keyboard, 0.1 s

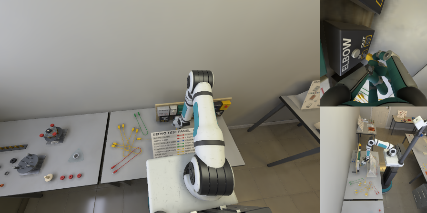R 151 1008 564, -10 89 45, -49 35 -80, 20, tips 0 32 89, 11 -7 144, -1 -8 125, -10 9 145, 16 5 105. Base. Camera 1876, 0 80 60, 100 0 0

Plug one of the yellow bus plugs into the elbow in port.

> w1 x1
